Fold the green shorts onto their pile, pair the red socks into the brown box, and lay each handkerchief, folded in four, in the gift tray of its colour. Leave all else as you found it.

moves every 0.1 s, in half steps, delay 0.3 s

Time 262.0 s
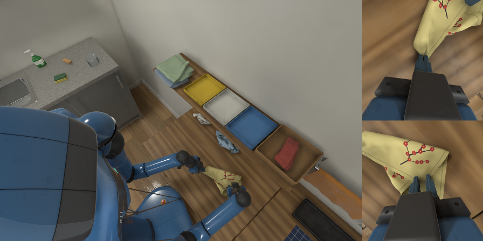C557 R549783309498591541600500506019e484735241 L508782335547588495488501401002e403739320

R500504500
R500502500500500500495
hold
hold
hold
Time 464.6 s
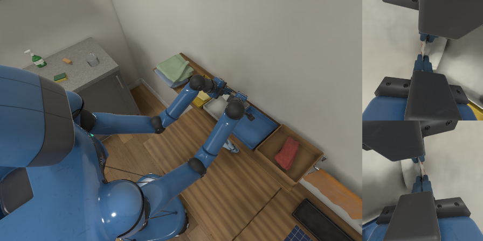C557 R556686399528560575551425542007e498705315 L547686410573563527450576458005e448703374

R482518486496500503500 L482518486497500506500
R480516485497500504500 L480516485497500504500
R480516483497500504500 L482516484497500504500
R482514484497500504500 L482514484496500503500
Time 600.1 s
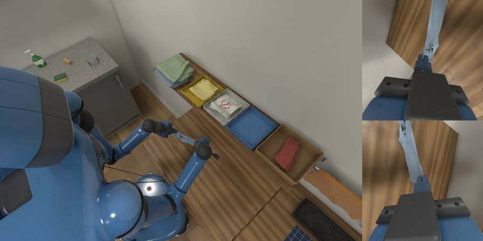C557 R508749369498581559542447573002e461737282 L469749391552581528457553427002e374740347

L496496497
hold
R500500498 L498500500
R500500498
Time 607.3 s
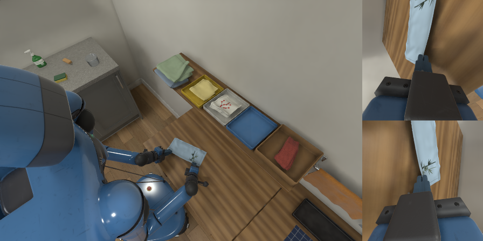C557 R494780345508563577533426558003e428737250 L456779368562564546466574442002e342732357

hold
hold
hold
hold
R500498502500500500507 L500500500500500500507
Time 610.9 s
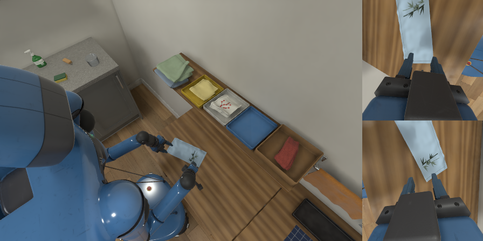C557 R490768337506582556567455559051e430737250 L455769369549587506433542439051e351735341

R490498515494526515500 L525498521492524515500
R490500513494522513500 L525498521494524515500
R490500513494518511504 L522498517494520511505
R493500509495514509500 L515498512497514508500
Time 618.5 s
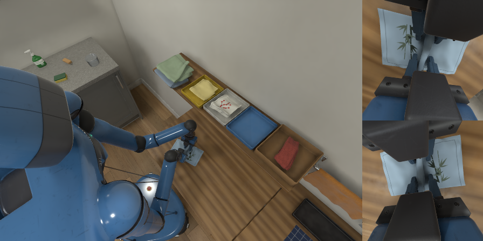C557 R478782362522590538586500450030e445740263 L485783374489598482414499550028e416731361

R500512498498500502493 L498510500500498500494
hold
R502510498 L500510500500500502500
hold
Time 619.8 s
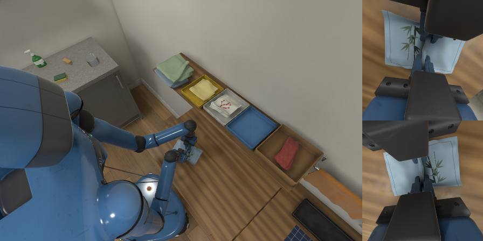C557 R478782362522589539586500450011e445740262 L485783374489598481413500550011e416731361

R502512498498500500494
R500510498498500502495
R500510498498500502495
R500512498498500502495
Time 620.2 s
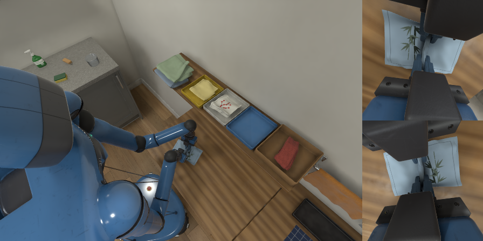C557 R478782362523589539586500450010e445740262 L485783374488598482413499550010e416731361

hold
hold
R500510498
hold
hold
R500512498
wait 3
R501504496496498497500 L498502500496498497500
R501496494493496495500 L496492497495496493500
R501480492491494489500 L497476496494494487500
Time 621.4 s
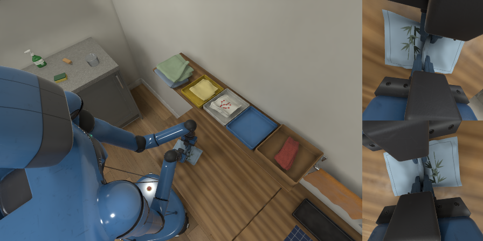C557 R478782362523589539586500450010e445740262 L485783374488598482413499550010e416731361

R501464492490492483500 L495462493490492483500
R499454490488490480500 L495454493488492480500
R501450492489488478500 L497450496487490478500
R507450495491484479500 L500450498489484478500
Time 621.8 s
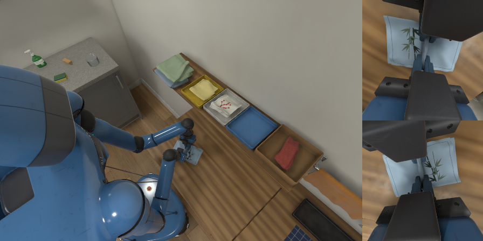C557 R478779361527590535588492453010e446740263 L485780373496597477412507547010e413733361

R510450497492480481500 L504452499492480481500
R510450497494478481500 L506452501494478481500
R512450498494478481500 L508450501494476481500
R516452498494478481500 L506450501494476481500
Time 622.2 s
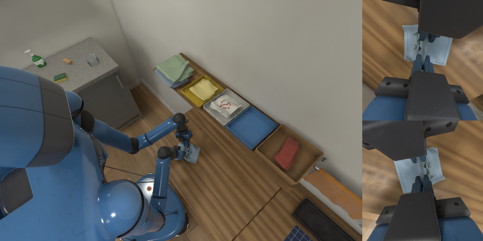C557 R479768359537587532590475464010e446740264 L484769372515594470410525536010e406735360

R520452501494478481500 L506452503494478481500
R520456501496478481500 L508456503496478483500
R520462501496480483500 L508460501496480485500
R516472500497486490500 L506470501498486488500
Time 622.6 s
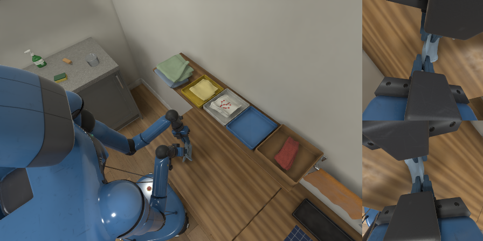C557 R482757359544583536590461481010e446740265 L486757373533590471410540519010e400737359

R512480502499492494500 L502482500499492492500
R506490501499496496500 L500492500499496496500
L500498502
hold
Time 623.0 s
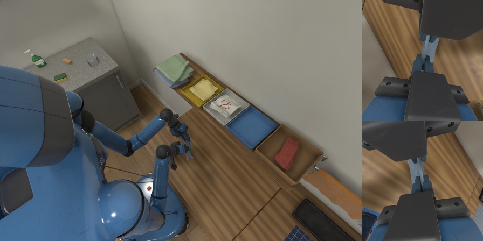C557 R486750359547579540587451494009e446740265 L487750373546585474413549506010e397738358

hold
hold
hold
hold
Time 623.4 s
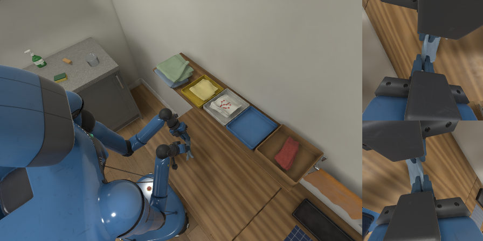C557 R486749359548578540586450495009e446740266 L487749373547584474414550505010e396738358

hold
hold
hold
hold
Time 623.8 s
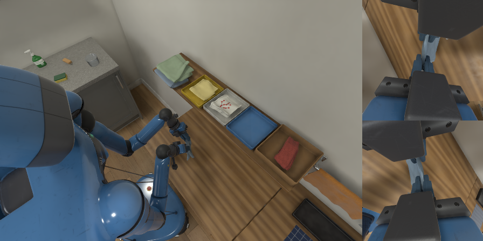C557 R486749359548578540586450495009e446740266 L487749373547584474414550505010e396738358

hold
hold
hold
hold
hold
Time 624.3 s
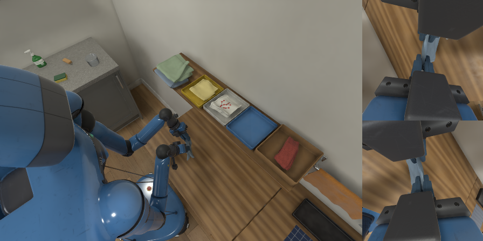C557 R486749359548578540586450495009e446740266 L487749373547584474414550505010e396738358

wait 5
R502492502500498498500 L502492500500496498500
R506484503501494496500 L504484501501494496500
R512474504503490494500 L506472503501490494500
R516462504503486490500 L507462505501486490500
R522450505502482488500 L510452503502484488500
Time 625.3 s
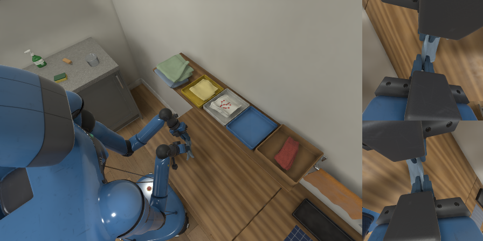C557 R487748359548578540586449496009e446740266 L488749373548584474414551504010e396738358

R525444507502480486500 L512444502502480486500
R525440507504480484500 L514440502502478486500
R525440507504480484500 L516440502502480486500
R526440505502478484500 L518440502504480484500
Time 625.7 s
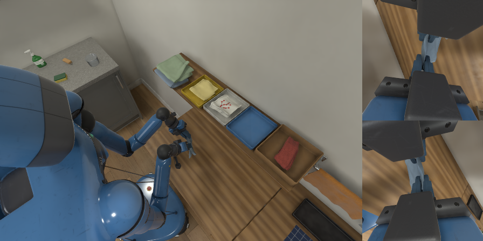C557 R490741360548575546583444504009e447740267 L489741374556581480417556496010e396738357

R526440503502478484500 L518442502504478484500
R528440504502480486500 L516442502502478486500
R528440504502480486500 L518442500502478484500
R528442502504478484500 L520440503502478484500
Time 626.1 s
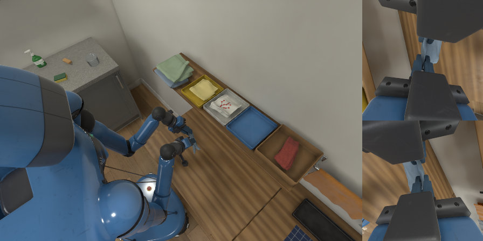C557 R496727361548568556574435516005e448740271 L493727375567574492426565485010e398738357

R528440500504478484500 L518440502502480486500
R528440500504484488500 L518440498504486488500
R526442499503492490500 L519442496503490490500
R525442497503494492500 L521442497503492490500
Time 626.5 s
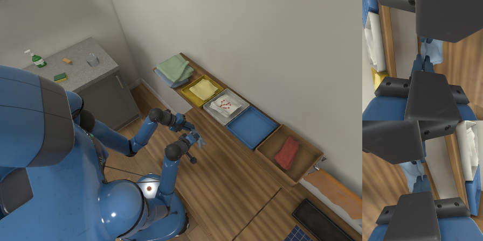C557 R502714362545561565563427526004e452739277 L496714375575566505437573474010e403737357

R525440495503494492500 L521440493503494492500
R525440495503496492500 L521442491503496494500
R527442493503496492500 L523442491503496492500
R527442493503496492500 L525442491503496492500
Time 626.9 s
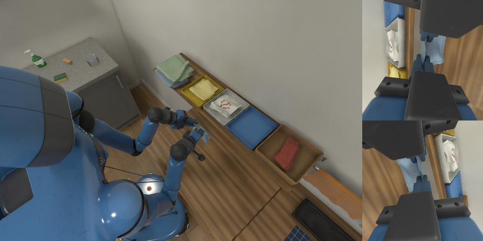C557 R508701362544556570554421529004e459737286 L501701374579559513446579471010e412734357

R529442492503496492500 L528442489505496493500
R532444490503494492500 L532444490505494493500
R536448491503494492500 L534446488503494492500
R541454491503496494500 L540450489503494492500
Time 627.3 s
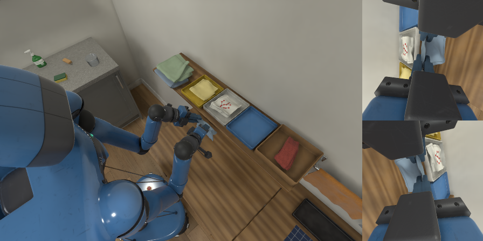C557 R513688361544552573548418529004e469732294 L506689373582555517451582471010e423728357

R547460492503496494500 L544458490503496494500
R552466491 L548466488501498496500
R556470491500500498500 L552472489
R558476491498502500500 L554476491
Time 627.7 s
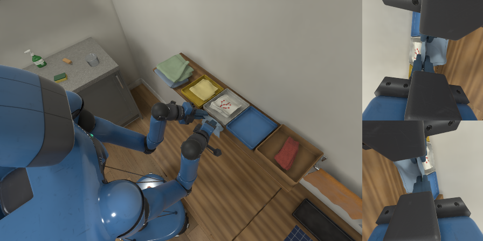C557 R521677359544548576543414529004e481726299 L514677370584550523457585471010e434721354

R558478491 L555478493498500500500
R557480493 L557480495
R559482496 L557480495
R561484498498500500500 L559484498
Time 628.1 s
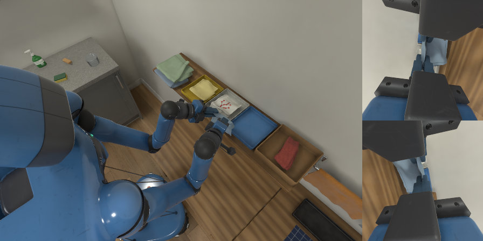C557 R534670357544547576541414530004e492720300 L525670368584549524458586471010e442714352

R561488500 L560488502498500500500
R562492504498502500500 L560492506
R561496508 L559496510
R559498512498502500500 L561500514498500500500
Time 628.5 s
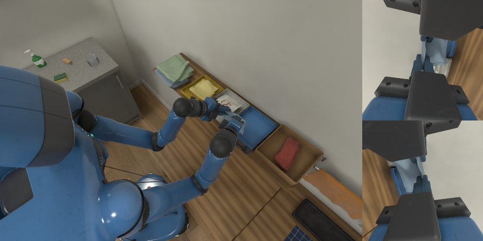C557 R547666356544548576542414530004e500714299 L538666367584549523458586470010e449707352

R558502516498500502500 L560502516498500502500
R558504518498500502500 L558504518498500502500
R558508518498502502500 L558508520498500502500
R558510520498502502500 L558510522497500504500
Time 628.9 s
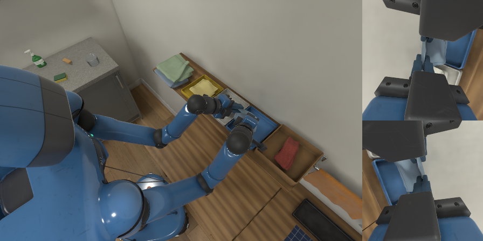C557 R560666358544550575542415532004e506709298 L552666369584550523458585469010e454700353

R556512521497500504500 L555512523
R553514523 L553516527498500502500
R549518525498500502500 L549520527496502503500
R537524523497500504500 L535524523496502503500
